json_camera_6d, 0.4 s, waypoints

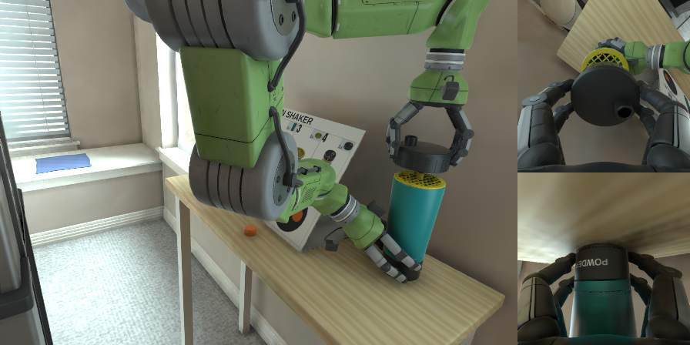R 294 177 690, 76 63 17, 8 -35 93, 69, tips 18 -45 147, 18 40 146, -18 39 147, -18 -43 147. L 313 -38 631, -4 94 35, -96 -14 24, 85, tips 19 53 147, 18 -48 147, -18 -49 147, -18 53 146. Base. Camera 420, 5 -94 -35
{"right": {"position": [0.294, 0.177, 0.690], "rotation": [-0.650, 0.693, 0.312, 0.080, -0.346, 0.935], "gripper": 0.069, "thumb": [0.018, -0.045, 0.147], "index": [0.018, 0.040, 0.146], "middle": [-0.018, 0.039, 0.147], "ring": [-0.018, -0.043, 0.147]}, "left": {"position": [0.313, -0.038, 0.631], "rotation": [-0.276, 0.323, -0.905, -0.960, -0.136, 0.245], "gripper": 0.085, "thumb": [0.019, 0.053, 0.147], "index": [0.018, -0.048, 0.147], "middle": [-0.018, -0.049, 0.147], "ring": [-0.018, 0.053, 0.146]}, "base": [0.000, 0.000, 0.000]}

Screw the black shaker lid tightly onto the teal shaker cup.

{"right": {"position": [0.295, 0.177, 0.689], "rotation": [-0.650, 0.695, 0.307, 0.076, -0.342, 0.936], "gripper": 0.055, "thumb": [0.018, -0.032, 0.146], "index": [0.018, 0.017, 0.142], "middle": [-0.018, 0.017, 0.142], "ring": [-0.018, -0.016, 0.142]}, "left": {"position": [0.307, -0.019, 0.616], "rotation": [-0.276, 0.321, -0.906, -0.960, -0.141, 0.242], "gripper": 0.070, "thumb": [0.018, 0.046, 0.148], "index": [0.019, -0.033, 0.147], "middle": [-0.017, -0.034, 0.147], "ring": [-0.017, 0.034, 0.146]}, "base": [0.000, 0.000, 0.000]}
